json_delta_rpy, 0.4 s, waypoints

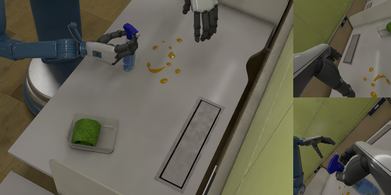R 547 244 207, -39 92 -5, 92 39 9, 37, tips 22 39 175, 33 98 178, 9 97 176, -14 57 87, -30 57 79. L 633 490 310, 0 0 -100, -100 0 0, 136, tips 21 15 175, 30 -148 177, 6 -149 178, -18 -150 173, -40 -147 146. Camera 1705 -138 1493, -53 23 -82, 30 95 7

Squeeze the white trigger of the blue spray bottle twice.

{"right": {"position": {"x": 0.1, "y": 0.3, "z": 0.3}, "rotation": {"roll": -0.2, "pitch": 0.1, "yaw": 0.0}, "grip": 0.17, "thumb": {"thumb_x": 1.6, "thumb_y": 20.5, "thumb_z": -5.8}, "index": {"index_x": -1.1, "index_y": -15.7, "index_z": -3.6}, "middle": {"middle_x": -0.6, "middle_y": -6.5, "middle_z": -1.4}, "ring": {"ring_x": -0.9, "ring_y": 1.1, "ring_z": -5.0}, "little": {"little_x": 0.0, "little_y": 1.0, "little_z": -3.0}}, "left": {"position": {"x": 0.0, "y": 0.4, "z": 0.1}, "rotation": {"roll": 0.1, "pitch": -0.1, "yaw": 0.0}}}
